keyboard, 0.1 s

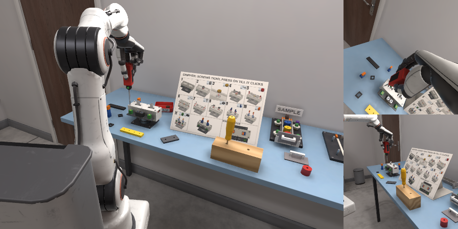R -207 308 1023, 2 100 0, 20 -1 98, 36, tips 20 36 176, 34 91 178, 9 94 177, -15 61 79, -31 59 72. Base. Camera 1391, 1 46 89, 100 -2 0

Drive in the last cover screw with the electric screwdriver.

> q4 x15 index 0 -1 -1 middle 0 2 0
